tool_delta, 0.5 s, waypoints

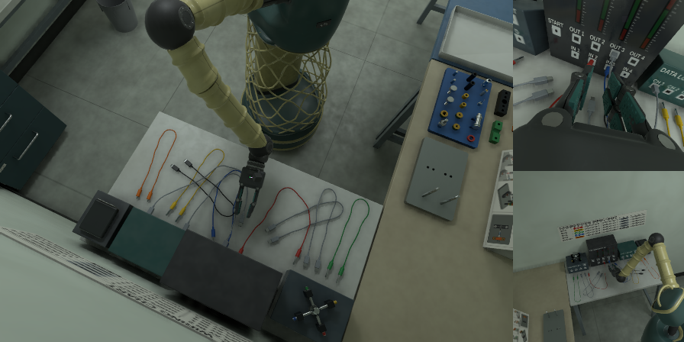R -21 1080 226, -24 33 -91, -97 0 26, 29. Base. Camera 1175, 2 95 32, 100 -2 0

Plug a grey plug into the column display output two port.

R480505509500500500500 B500500500
